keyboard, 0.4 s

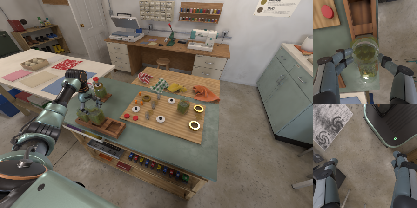R 282 949 -194, -2 98 -18, -50 15 85, 126, tips 0 -75 146, 12 74 147, -12 74 147. L -397 558 538, 0 100 0, -53 0 -85, 56, tips 0 38 145, 12 -35 147, -12 -34 146. Base. Camera 1588, 0 69 72, 100 0 0

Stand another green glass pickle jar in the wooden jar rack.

L> f10 w1 x15
